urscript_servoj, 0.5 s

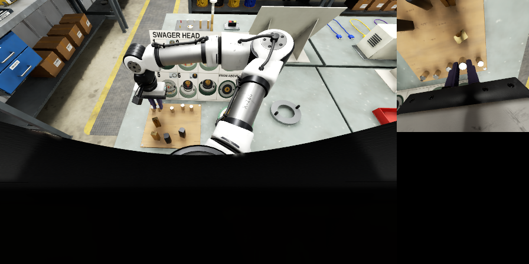R joints 35 103 -92 122 101 -81 88, 609 183 80, 0 0 -100, 3 100 0, 18. Torso joints 595. Base. Head 0 63. Camera 233 0 558, 45 0 -89, 0 -100 0
servoj([0.6069, 1.8062, -1.6040, 2.1211, 1.7556, -1.4210, 1.5292])
rq_move(213)
set_torso([0.595])
set_base([0.000, 0.000, 0.0000])
set_head([-0.0009, 1.0994])

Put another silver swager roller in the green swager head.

servoj([0.8730, 1.8221, -1.5347, 2.1961, 1.7974, -1.4560, 1.3479])
rq_move(224)
set_torso([0.594])
set_base([0.000, 0.000, -0.0001])
